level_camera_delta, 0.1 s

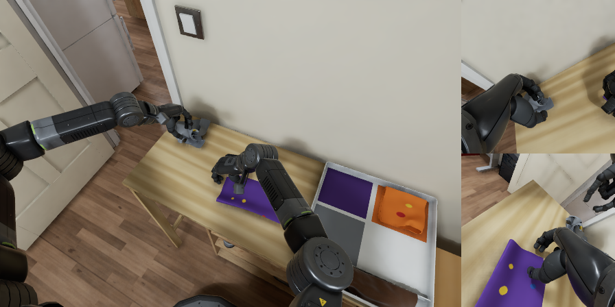R -49 749 419, 0 100 0, -90 0 43, 42, tips 16 18 125, 24 75 125, 6 75 125, -10 40 66, -21 39 60. L -188 631 553, 22 97 -3, -48 8 -87, 29, tips 15 -25 124, 23 -69 125, 7 -69 125, -10 -40 66, -21 -39 60. Base. Camera 1613, -4 81 58, 100 5 0

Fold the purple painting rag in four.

R498499495499495498499t499500500i500500500m500500500r500500500l501500500 L500500500500500500499t500501500i501500500m500500500r500500500l501500500 B500500500
